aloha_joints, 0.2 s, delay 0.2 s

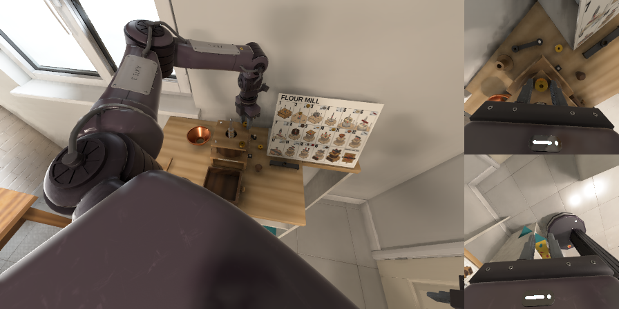R joints 125 78 -133 124 -79 1 34, 365 -339 212, 0 0 -100, -99 -17 0, 26. L joints 98 51 -116 77 -72 9 -78, 541 364 172, 0 0 -100, -26 -97 0, 35. Torso joints 869. Base. Head 43 56. Camera 108 48 718, 41 38 -83, 68 -74 0
[1.712, 0.884, -2.019, 1.348, -1.257, 0.159, -1.360, 0.32, 2.174, 1.357, -2.317, 2.157, -1.374, 0.015, 0.589, 0.23, 0.869, 0.000, 0.000, 0.000, 0.743, 0.977]

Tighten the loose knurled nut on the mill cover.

[1.675, 0.896, -1.956, 1.341, -1.283, 0.131, -0.554, 0.32, 2.173, 1.357, -2.318, 2.157, -1.374, 0.014, 0.588, 0.23, 0.869, 0.000, 0.000, 0.000, 0.742, 0.977]
